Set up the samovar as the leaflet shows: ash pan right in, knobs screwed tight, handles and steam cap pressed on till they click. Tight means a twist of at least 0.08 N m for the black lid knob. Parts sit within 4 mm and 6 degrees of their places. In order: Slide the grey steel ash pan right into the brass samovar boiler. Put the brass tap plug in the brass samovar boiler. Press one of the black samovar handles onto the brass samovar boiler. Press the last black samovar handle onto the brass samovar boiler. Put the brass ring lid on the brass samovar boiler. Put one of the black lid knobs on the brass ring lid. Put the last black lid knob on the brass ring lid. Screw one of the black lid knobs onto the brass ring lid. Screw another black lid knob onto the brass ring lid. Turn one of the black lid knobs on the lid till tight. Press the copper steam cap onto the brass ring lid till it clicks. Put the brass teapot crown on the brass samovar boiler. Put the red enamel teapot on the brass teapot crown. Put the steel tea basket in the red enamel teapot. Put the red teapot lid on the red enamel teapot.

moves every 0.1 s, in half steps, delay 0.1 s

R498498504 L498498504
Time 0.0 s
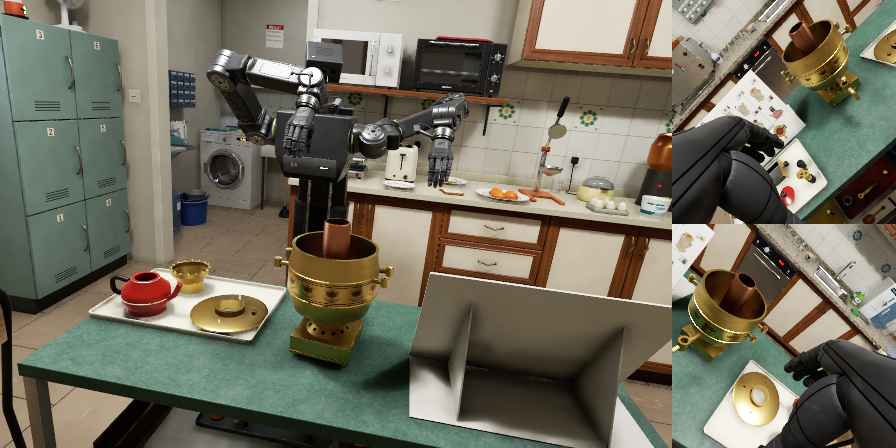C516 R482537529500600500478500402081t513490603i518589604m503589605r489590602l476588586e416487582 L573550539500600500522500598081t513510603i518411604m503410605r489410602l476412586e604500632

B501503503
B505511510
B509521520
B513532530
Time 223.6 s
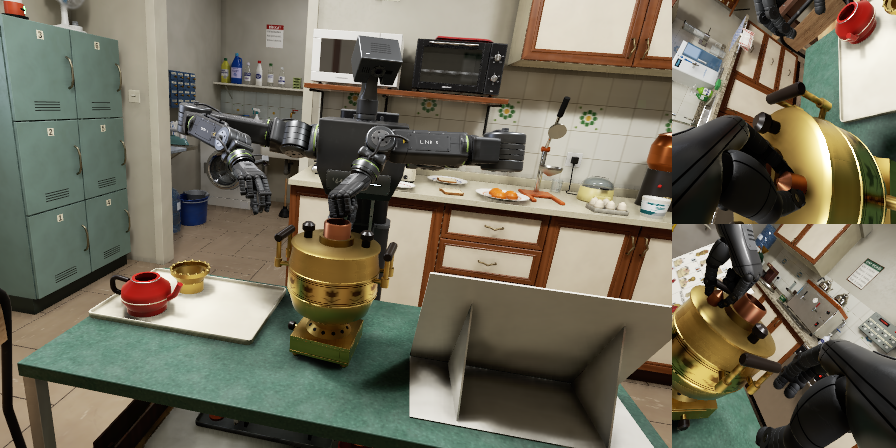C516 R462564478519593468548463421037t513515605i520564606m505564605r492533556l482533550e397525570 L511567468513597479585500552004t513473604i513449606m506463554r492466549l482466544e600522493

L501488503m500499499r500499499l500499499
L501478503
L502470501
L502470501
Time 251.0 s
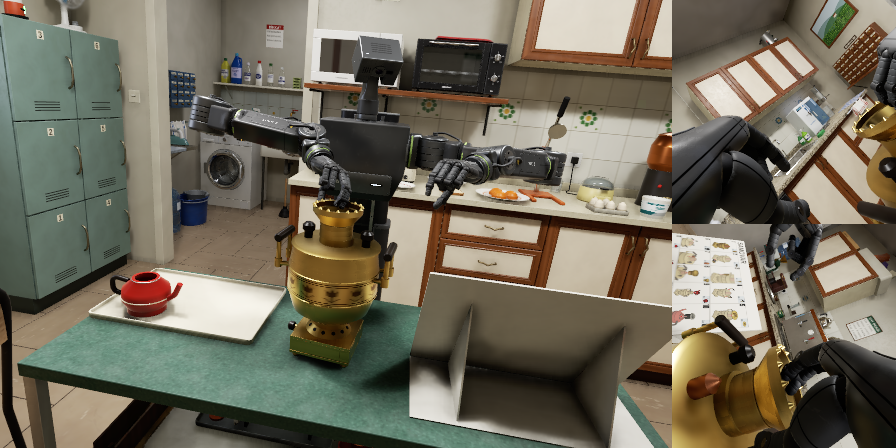C516 R502554463491582444565462434044t513511604i520568605m505567605r491534556l482532550e419517528 L553543447449574456555567549018t513482604i513439605m505464562r492466555l482467550e643533527

R450438543t500505500
R410462530501502498500t500504500i500495500m500496500
R380490514t500503500i500495500m500496500e425522600
R366516506501506494500t500503500m500496500e425540609
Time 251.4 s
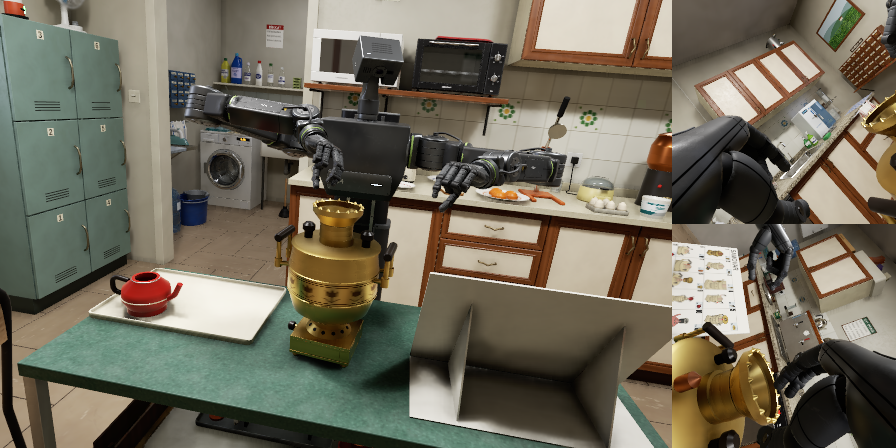C516 R495544470491582444565462434034t513516604i520562605m505563605r491534556l482532550e413513537 L555544445448572454553570548018t513482604i513439605m505464562r492466555l482467550e643533527

R363528507500510491500t500503500i500499500m500499500r500500499e434548613
R367534517501514487500t501515497i499493498m500494498r500500498l500501499e444554615
R372538526501516487500t500499500i500499500m500501500r501500500l500501500e454556617
R376540537499516487500t501509498i500495499m500495499r500500499l500500499e465556622
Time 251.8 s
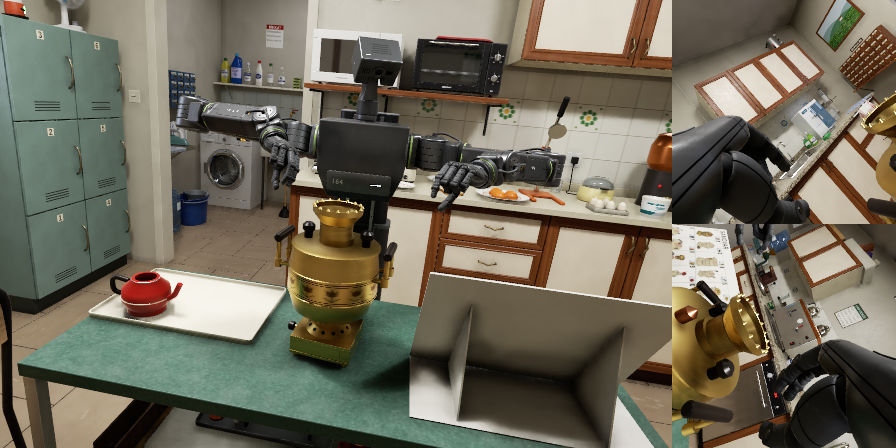C516 R472548472492583444560459431025t513522604i520558605m505559604r491534555l482533550e401521557 L554544445448572454554569548018t513482604i513439605m505464562r492466555l482467550e643534527

R377542544499518487500t499494502i501503501m500501502r500500501l500500501e475554625
R382542548499520487500
R389546553498520484500m500502501
R392550555498518484500
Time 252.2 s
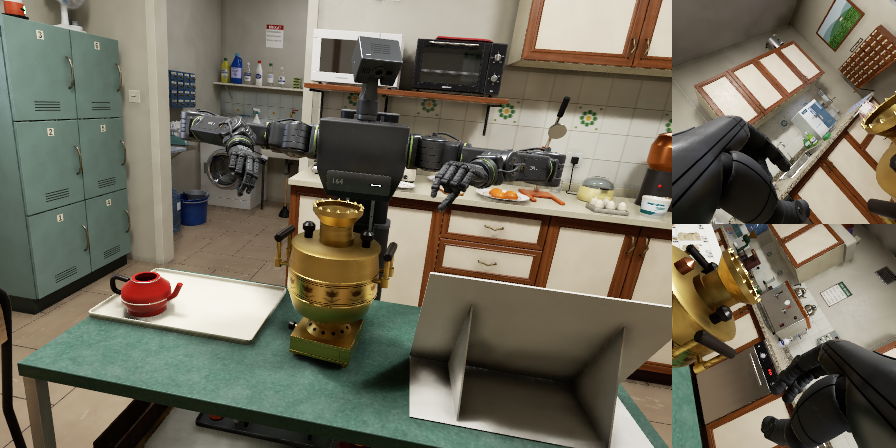C516 R450555479494583444548454426023t513522604i520557605m505558605r492534555l482533550e396531580 L554543445448572454554569548018t513482604i513439605m505464562r492466555l482467550e643534527

R394554556497518483500t500499500i500501500
R395558554497518481500
R395562549496516480500e525520590
R395568538494516480500
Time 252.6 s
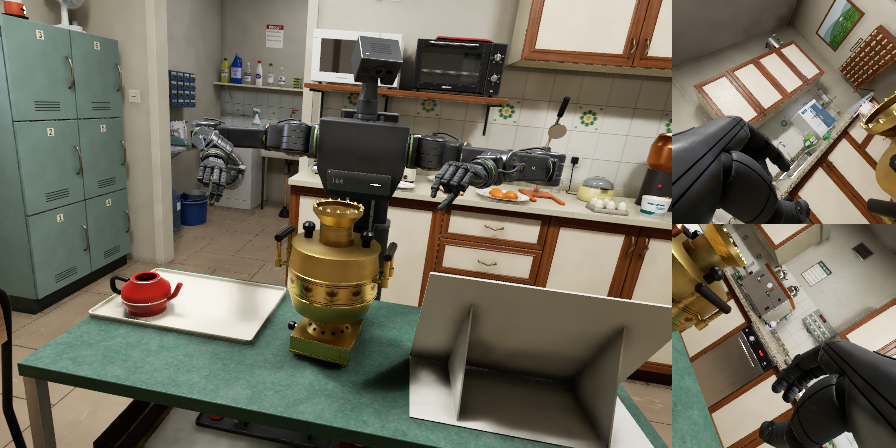C516 R433563487496582443537449422026t512520605i520559605m505559605r492534556l482533550e398538601 L554544445448572454554569548018t513482604i513439605m505464562r492466555l482467550e643534527

R396574526492516479500
R400580512494514480500
R403582501493514482500
R408590485494512484500
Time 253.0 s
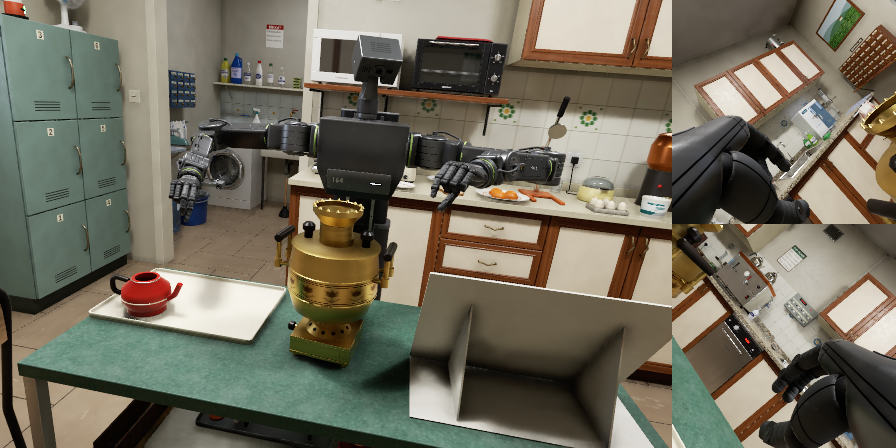C516 R413577493502580440520441422027t512520605i520559605m505559605r492534556l482533550e401537609 L554543445448572454554569548018t513482604i513439605m505464562r492466555l482467550e643533527

R414594472493512486500
R432594461494510489500 L501498503
R453584453497508492500
R476562456497506497500
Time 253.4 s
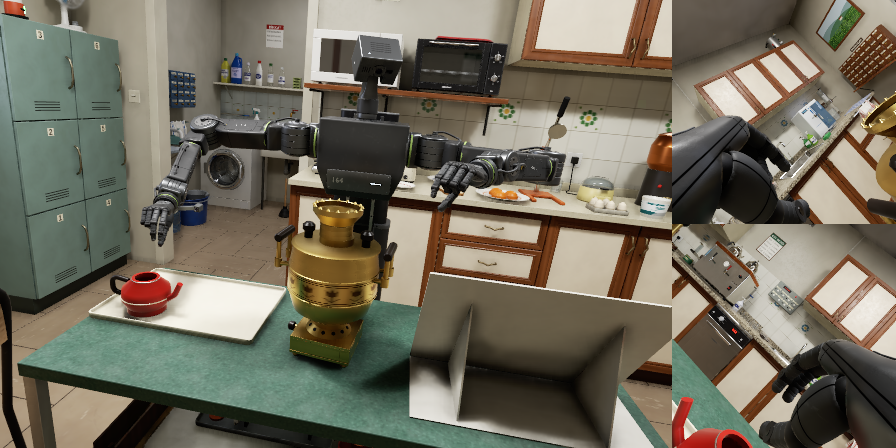C516 R400592490505577437510437423027t512520605i520559605m505559605r492534556l482533550e397536597 L554543445448572454554569548018t513482604i513439605m505464562r492466555l482467550e643533527

R492542468
R501520483
hold
R503500499
